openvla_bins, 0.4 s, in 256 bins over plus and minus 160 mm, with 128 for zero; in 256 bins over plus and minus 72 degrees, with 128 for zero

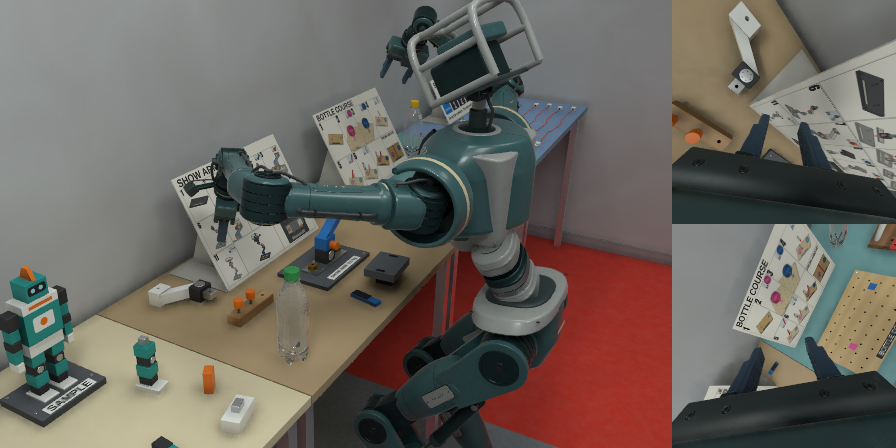R 169 -430 2026, -33 54 77, 95 20 26, 58. L -269 13 1653, -21 71 67, -4 -70 72, 40. Base. Camera 861, 0 -91 -42

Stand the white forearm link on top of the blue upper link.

128 128 128 128 128 128 133 76 171 106 112 112 100 94 128 128 128
